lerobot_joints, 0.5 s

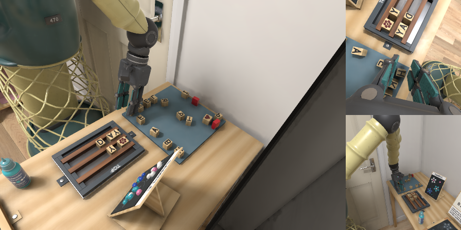R joints 133 6 37 115 -63 -58 -19, 619 -45 55, 3 -34 -94, -100 -9 1, 33. Torso joints 555. Camera 1003 -379 536, -37 60 -71, 79 61 10
{"j1.pos": 132.5, "j2.pos": 5.9, "j3.pos": 37.0, "j4.pos": 114.9, "j5.pos": -62.8, "j6.pos": -57.7, "j7.pos": -19.3, "grip.pos": 29, "t1.pos": 555.2}

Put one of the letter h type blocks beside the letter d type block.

{"j1.pos": 132.1, "j2.pos": 5.5, "j3.pos": 36.7, "j4.pos": 114.8, "j5.pos": -63.0, "j6.pos": -57.1, "j7.pos": -18.9, "grip.pos": 29, "t1.pos": 555.2}
